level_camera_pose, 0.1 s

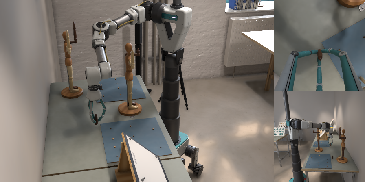R -240 1007 1544, -1 100 0, 66 0 -75, 14, tips 0 -13 199, 13 7 199, -11 6 200. Base. Camera 1050, 0 47 88, 100 0 0
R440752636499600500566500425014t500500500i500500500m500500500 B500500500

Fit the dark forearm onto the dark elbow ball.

R441738640500600500568500426000t500509497i488493495m512493495
